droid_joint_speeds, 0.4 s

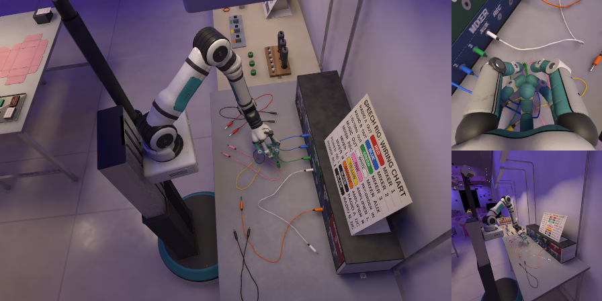R joints -22 47 122 101 -43 129, 493 -4 976, 26 -62 -74, -78 33 -54, 19, tips 0 -25 147, 23 -8 147, 6 4 141, 12 -17 93, -6 -4 141. Torso joints 876. Base. Camera 263 -729 2225, 2 54 -84, 96 -23 -13

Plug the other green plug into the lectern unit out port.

[0.04, -0.02, 0.06, -0.04, 0.01, 0.05, 0.89, 0.000, 0.000, 0.000, 0.000, 0.000, 0.000, 0.000, 0.000, 0.000, 0.000, 0.000, 0.000, 0.000, 0.000, 0.000, 0.000, 0.000, 0.000, 0.000]
